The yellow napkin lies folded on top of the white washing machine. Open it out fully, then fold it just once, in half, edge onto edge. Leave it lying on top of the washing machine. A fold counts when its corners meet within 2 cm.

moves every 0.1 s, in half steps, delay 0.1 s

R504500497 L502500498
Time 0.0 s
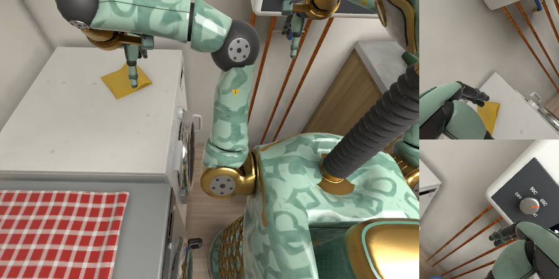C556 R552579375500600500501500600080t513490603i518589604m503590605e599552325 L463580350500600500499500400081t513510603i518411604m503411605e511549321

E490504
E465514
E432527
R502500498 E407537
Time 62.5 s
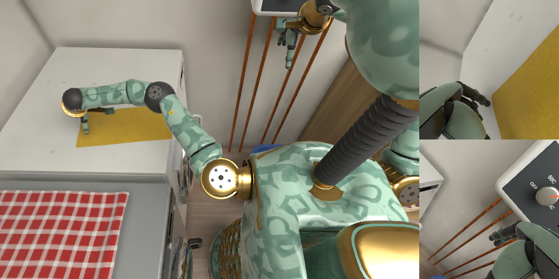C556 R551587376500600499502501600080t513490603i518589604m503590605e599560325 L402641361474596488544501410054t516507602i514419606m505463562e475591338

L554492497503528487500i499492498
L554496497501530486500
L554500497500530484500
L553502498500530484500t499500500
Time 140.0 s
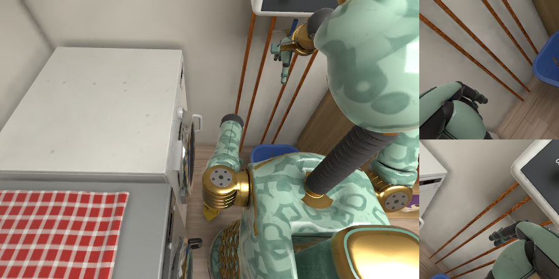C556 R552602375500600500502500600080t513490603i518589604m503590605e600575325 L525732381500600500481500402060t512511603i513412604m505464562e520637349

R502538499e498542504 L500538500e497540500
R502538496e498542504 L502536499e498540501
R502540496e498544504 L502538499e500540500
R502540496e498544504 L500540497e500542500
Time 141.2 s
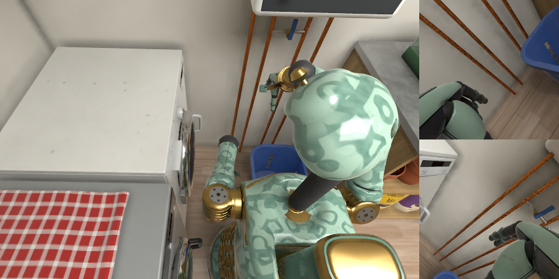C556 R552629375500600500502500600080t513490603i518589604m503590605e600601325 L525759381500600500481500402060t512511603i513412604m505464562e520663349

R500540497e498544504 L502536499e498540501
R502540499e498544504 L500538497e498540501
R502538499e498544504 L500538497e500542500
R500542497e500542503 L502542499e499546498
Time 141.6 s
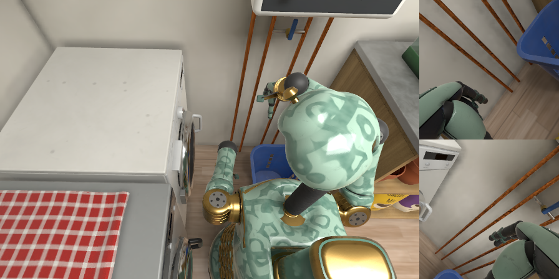C556 R552638375500600500502500600080t513490603i518589604m503590605e600610326 L525768381500600500481500402060t512511603i513412604m505464562e520672349

R502540496e500542503 L500538500e497542500
R503540497e500544503 L499540498e497542500
R502540499e498544504 L502540499e500544500
R500540497e498542504 L502538499e500542500
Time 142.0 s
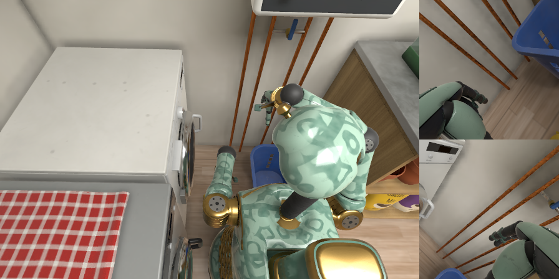C556 R552647375500600500502500600080t513490603i518589604m503590605e600619325 L525777381500600500481500402060t512511603i513412604m505464562e520681349

R500538497e498542504 L499536498e500540500
R502540499e500542503 L499540498e499544498
R502540499e500542503 L502540499e499542498
R502538499e500542503 L502536499e498540501
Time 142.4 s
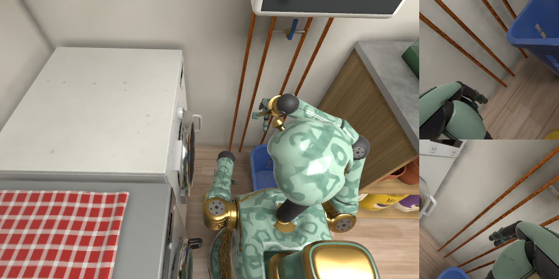C556 R552656375500600500501500600080t513490603i518589604m503590605e600627325 L525785381500600500481500402060t512511603i513412604m505464562e520690349

R500538497e498542504 L502536499e498540501
R500540497e500542503 L499540498e499544498
R502540499e500542503 L499540498e499544498
R502540499e500542503 L502538499e500542500
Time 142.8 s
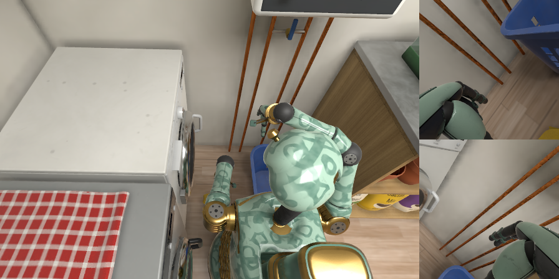C556 R552664375500600500501500600080t513490603i518589604m503590605e600636325 L525794381500600500481500402060t512511603i513412604m505464562e520698349

R500538497e500542503 L502536499e500540500
R502538496e500542503 L500538500e500540500
R502542499e500544503 L500540500e497544500
R502542499e500544503 L502542499e497544500
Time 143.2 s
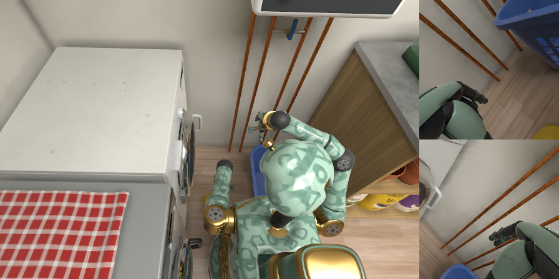C556 R552673375500600500502500600080t513490603i518589604m503590605e600645325 L525802381500600500481500402060t512511603i513412604m505464562e520707349

R502540499e497542503 L500538497e500542500
R500538497e500542503 L499538498e500540500
R500536497e498542504 L500536500e500540500
R502534499e497542503 L500532500e500536500
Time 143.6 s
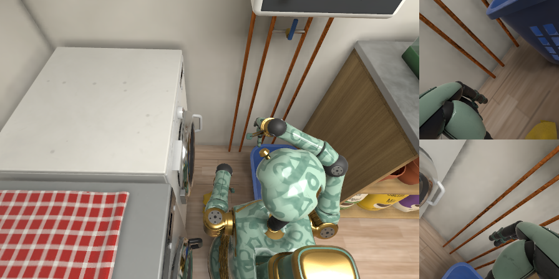C556 R552681375500600500502500600080t513490603i518589604m503590605e600653325 L525811381500600500481500402060t512511603i513412604m505464562e520715349

R502528499e494540499 L502526499e500528503
R502520499e496530501 L502520499e498522501
R500512497e498518504 L500512500
R500506497e501508504
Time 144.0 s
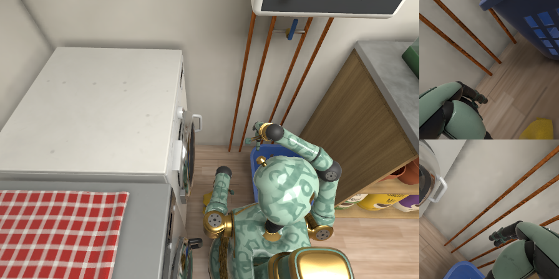C556 R552687375500600500501500600080t513490603i518589604m503590605e599660325 L526816381500600500481500402060t512511603i513412604m505464562e520720350

L499502498
hold
hold
hold
E488506
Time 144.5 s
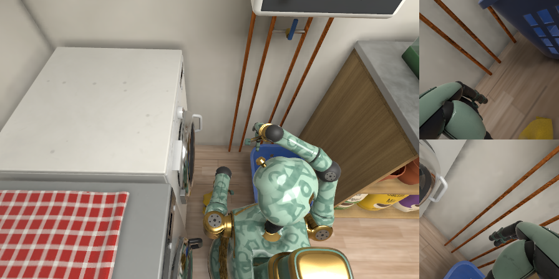C556 R552687375500600500502500600080t513490603i518589604m503590605e599660325 L525817381500600500481500402060t512511603i513412604m505464562e520720350

E462519
E433534
E416542
E420540
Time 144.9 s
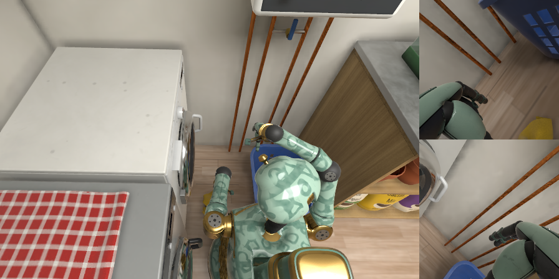C556 R552687375500600500502500600080t513490603i518589604m503590605e599660325 L525817381500600500481500402060t512511603i513412604m505464562e520720350

E445527
hold
hold
hold
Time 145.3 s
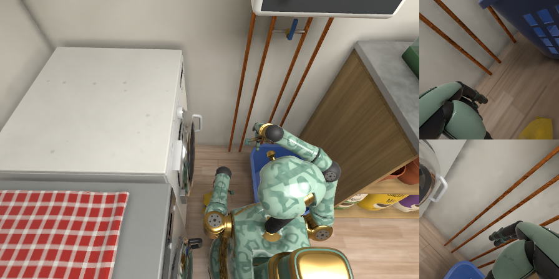C556 R552687375500600500502500600080t513490603i518589604m503590605e599660325 L525817381500600500481500402060t512511603i513412604m505464562e520720350

hold
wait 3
R501508498e499510502 L501508498e501512498
R501524498e499526502 L501524498e501526498
R503540499e501540503 L500538500e500542500
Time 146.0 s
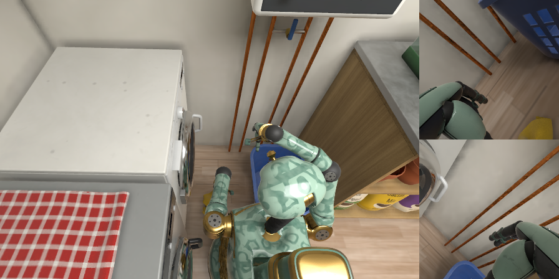C556 R552688375500600500501500600080t513490603i518589604m503590605e599662325 L525818381500600500481500402060t512511603i513412604m505464562e520723350

R503550499e503546504 L500548500e498552499
R501554498e504546505 L500552500e497556496
R501546498e500544504 L500546500e499548497
R501540498e498544504 L501540498e500544500
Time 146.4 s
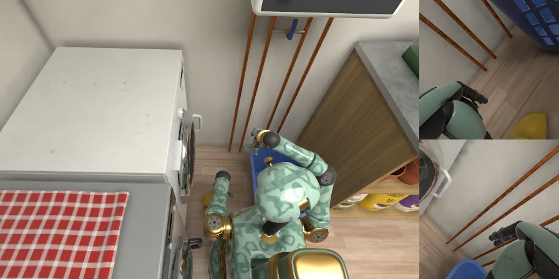C556 R552699375500600500502500600080t513490603i518589604m503590605e600671325 L525829381500600500481500402060t512511603i513412604m505464562e520733349

R499536497e496544503 L501536498e500538500
R501526498e493540501 L500526500e501528503
Le499510502
R501502498
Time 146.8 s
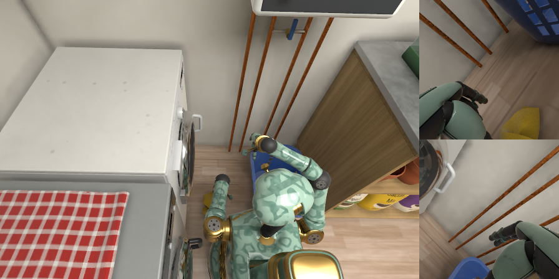C556 R552706375500600499501501600080t513490603i518589604m503590605e599679325 L525836381500600500481500402060t512511603i513412604m505464562e520739350

hold
hold
hold
L489498486500486500500t500495501i500506501
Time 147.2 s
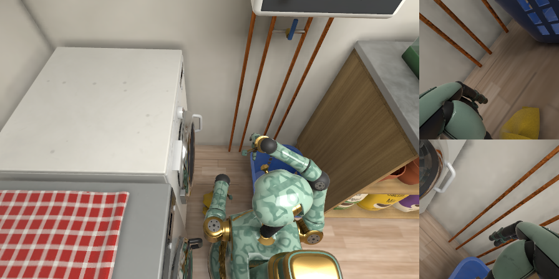C556 R552706375500600500502500600080t513490603i518589604m503590605e599678325 L525836381500600500481500402060t512511603i513412604m505464562e520739350

L479498471500470500500t500488501i500512501e502498501
L474498467502464501500t500486501i500512500e495498502
L472498468502464501500t500496501i500500499
L472498468499464502500t500498500i500497499
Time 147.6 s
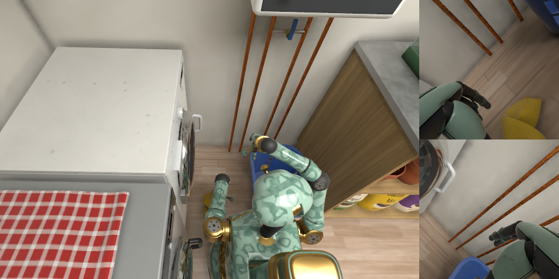C556 R552706375500600500502500600080t513490603i518589604m503590605e599678325 L520835374500600501506501400042t513499605i513424606m505464562e520738350

L474500467499464502500t500498500i500502500
L474498467500464500500t500491500i500510500m500500499
L474498467500464500500t500497500i500504500m500500501
L474500467500464500500t500497500i500504500m500499500
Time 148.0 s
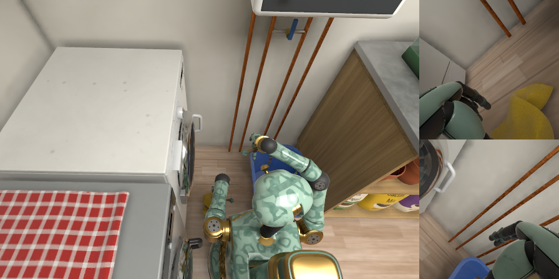C556 R552706375500600500502500600080t513490603i518589604m503590605e599678325 L514835367500600501533501405035t513494605i513429605m505464562e520738350

L473502466500464500500t500501500i500498500m500500501
L471506465500466500500i500498500
L469508464500466500500
L468510466500464500500
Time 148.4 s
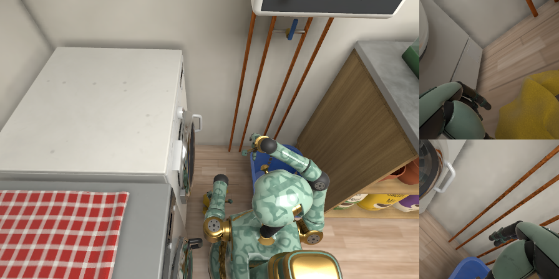C556 R552706375500600500502500600080t513490603i518589604m503590605e599678325 L508836360500600501556501417037t513495605i513427605m505464563e518740350

L469510464497464501500
L469510464499464502500
L469510464500464500500
L469512464500464500500
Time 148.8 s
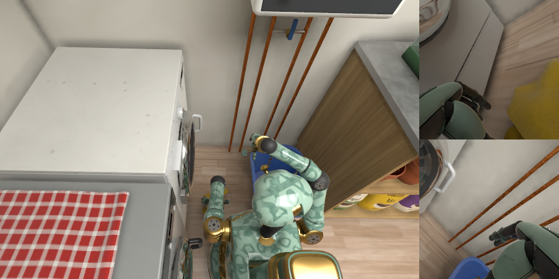C556 R552706375500600500502500600080t513490603i518589604m503590605e599678325 L501838352500600500577500436037t513495605i513427605m505464563e514744349

L470510467500468500500
L481506479500480500500
hold
hold
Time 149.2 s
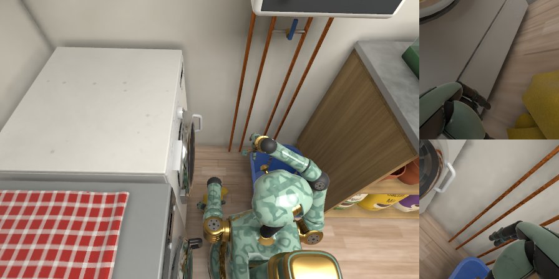C556 R552706375500600500502500600080t513490603i518589604m503590605e599678325 L497840347500600500586500449037t513495605i513427605m505464563e511746349

hold
L501506498495494493500
L502514496492488485500
L505516496492484480500
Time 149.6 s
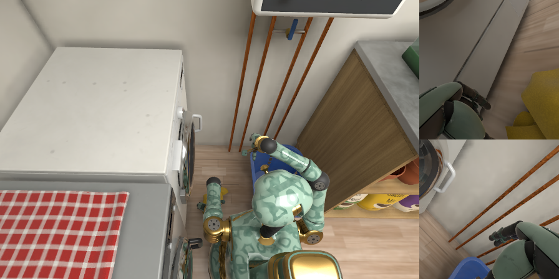C556 R552706375500600500502500600080t513490603i518589604m503590605e599678325 L498841347506600497588494453037t513495605i513427605m505464563e509745349

L503516495490484479500
L503516495489486481500
L502516496491486482500
hold
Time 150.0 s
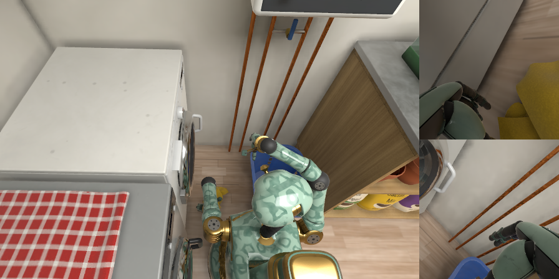C556 R552706375500600500502500600080t513490603i518589604m503590605e599678325 L499845346521597492591477464037t513495605i513427605m505464563e503745349

L501502498
L501500498500500500500
hold
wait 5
L501510498
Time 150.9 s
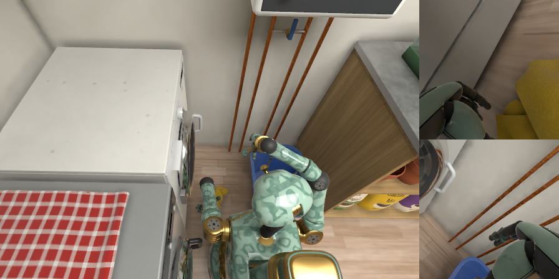C556 R552706375500600500502500600080t513490603i518589604m503590605e599678325 L499845346522597492591476465037t513495605i513427605m505464563e502745349

L501522498
L500528500
L500526500
L501516498
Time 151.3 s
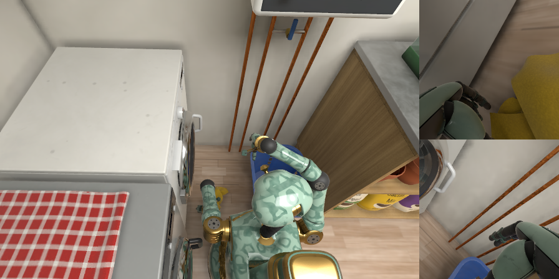C556 R552706375500600500502500600080t513490603i518589604m503590605e599678325 L499851345522597492591476465037t513495605i513427605m505464563e503750347

hold
hold
hold
hold
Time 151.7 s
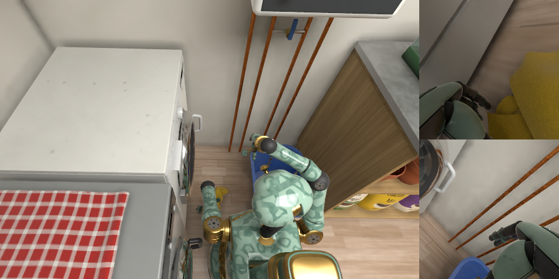C556 R552706375500600500502500600080t513490603i518589604m503590605e599678325 L499851345522597492591476465037t512495605i513427605m505464563e504751347

L502502501t500498500i500505500
L502506501
L503506499t500498500i500505500
L501504498t500498500i500505500
L501502498t500498500i500505500
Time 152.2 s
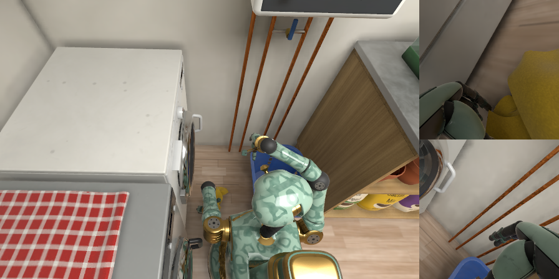C556 R552706375500600500502500600080t513490603i518589604m503590605e599678325 L499853345522597492591476465033t513493605i513432605m505464563e504752346

Lt500498500i500505500
L500500500t500497500i500505500
Lt500497500i500505500
Lt500496500i500505500
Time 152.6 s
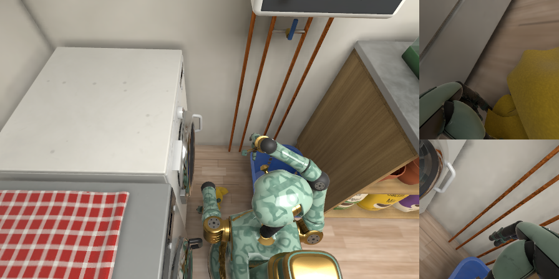C556 R552706375500600500502500600080t513490603i518589604m503590605e599678325 L499853345522597492591476465027t513491605i513438605m505464563e504752346

Lt500495500i500505500
Li500506500
Lt500495500i500506500
Lt500494500i500506500
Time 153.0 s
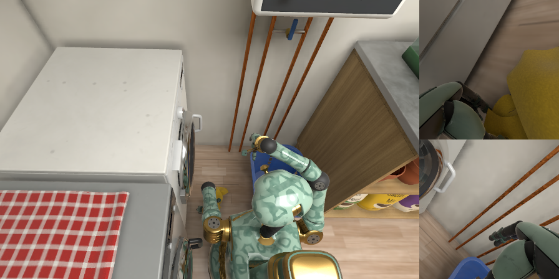C556 R552706375500600500502500600080t513490603i518589604m503590605e599678325 L499853345522597492591476465019t513486605i513445606m505464563e504752346

Lt500494500i501506500
Lt500494500i501506500
Lt500493500i501506500
Lt500493499i501506499
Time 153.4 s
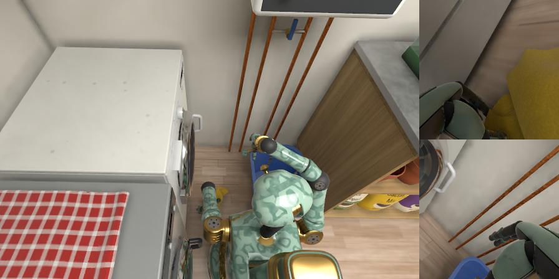C556 R552706375500600500502500600080t513490603i518589604m503590605e599678325 L499853345522597492591476465009t513479605i514452606m505464563e504752346

Lt500493500i501507499
Lt499494500
Lt500494500i500505499
Lt500492499i500505498
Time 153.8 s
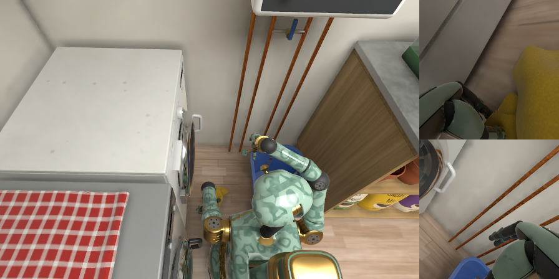C556 R552706375500600500502500600080t513490603i518589604m503590605e599678325 L499853345522597492591476465001t512473605i514456606m505464563e504752346

Lt500491499
Lt501493498
Lt501484495i502512495m500500498
Lt502477492i503518492m500500497
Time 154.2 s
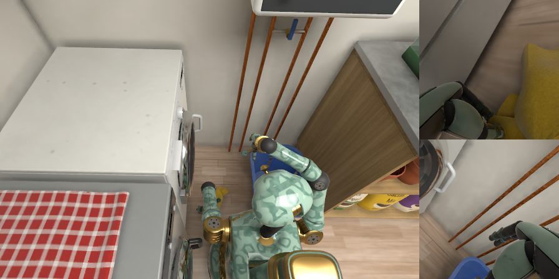C556 R552706375500600500502500600080t513490603i518589604m503590605e599678325 L499853345522597492591476465000t512472606i514458605m505464563e504752346

Lt503474490i504521489
Lm500500497
hold
Lm500500497
